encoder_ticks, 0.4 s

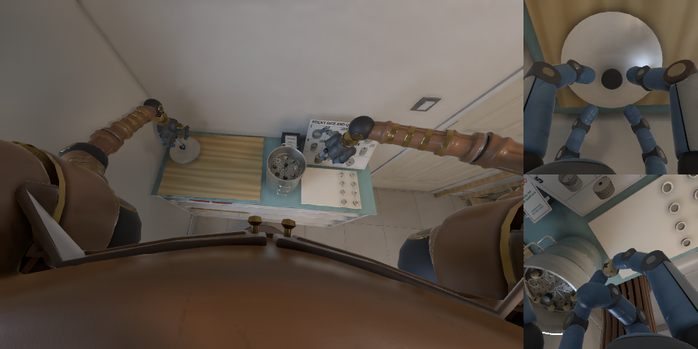R joints 65 81 -120 122 59 -65 -128, 548 -286 284, 14 4 -99, -96 -25 -14, 96, tips 0 -141 158, 17 0 179, 0 -26 113, -19 -1 179. L joints 64 60 -100 60 68 -68 48, 668 586 123, 0 0 -100, -70 -71 0, 64, tips 0 42 179, 41 0 179, 0 -41 179, -41 0 179. Torso joints 650. Base. Camera 96 7 1050, 39 4 -92, 10 -100 0
2786,2973,687,3435,2718,1308,587,96,0,-141,158,17,0,179,0,-26,113,-19,-1,179,2775,2733,912,2730,2816,1278,2598,64,0,42,179,41,0,179,0,-41,179,-41,0,179,650,0,0,2048

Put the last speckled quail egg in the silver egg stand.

2659,2949,709,3424,2719,1287,555,95,0,-141,158,6,0,173,0,-26,113,-8,-1,174,2777,2734,911,2733,2816,1277,2599,64,0,42,179,42,0,179,0,-41,179,-42,0,179,649,0,0,2048
